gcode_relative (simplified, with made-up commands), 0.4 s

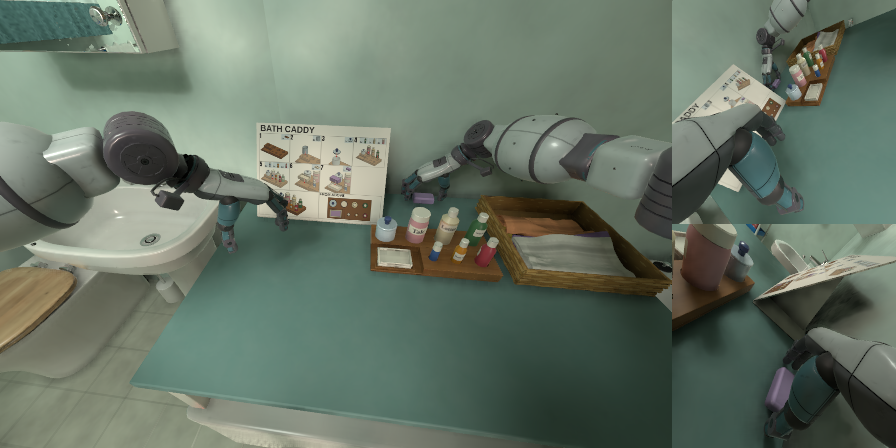R 925 -397 27, 19 -4 -98, 21 98 0, 98, tips 21 -2 153, 30 117 155, 6 117 155. L 640 126 159, 0 0 -100, -54 84 0, 96, tips 21 0 154, 30 -116 155, 6 -117 155. Base. Head -6 41. Camera 240 -8 526, 75 -7 -66, -10 -100 0

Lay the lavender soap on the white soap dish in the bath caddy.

T1 G91 G1 X-0.1 Y-0.9 Z-0.7 A0.0 B0.0 C0.0 S91.3
T1 M100 (thumb) -0.1 4.4 0.0
T1 M100 (index) 0.1 -4.5 0.0
T1 M100 (middle) 0.1 -4.2 0.0
T2 G91 G1 X0.0 Y0.0 Z0.0 A0.0 B0.0 C0.0 S96.4
